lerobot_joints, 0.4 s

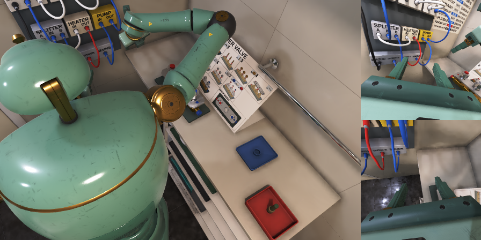R joints 143 66 -131 128 -136 86 -147, 487 -340 1084, 55 -18 -82, 2 -97 22, 70. L joints 37 9 -65 128 1 -80 67, 438 -89 1068, 84 -53 -13, -54 -84 0, 64. Torso joints 325. Base. Camera -300 -30 1762, 44 -33 -84, -53 -85 6
{"right_j1.pos": 142.6, "right_j2.pos": 66.3, "right_j3.pos": -131.3, "right_j4.pos": 128.1, "right_j5.pos": -136.2, "right_j6.pos": 85.9, "right_j7.pos": -147.3, "right_grip.pos": 63, "left_j1.pos": 37.5, "left_j2.pos": 9.0, "left_j3.pos": -64.8, "left_j4.pos": 128.3, "left_j5.pos": 1.2, "left_j6.pos": -79.7, "left_j7.pos": 67.4, "left_grip.pos": 58, "t1.pos": 324.5, "forward.pos": 0.0, "left.pos": 0.0, "turn_left.pos": 0.0}

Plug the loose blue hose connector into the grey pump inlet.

{"done": true}
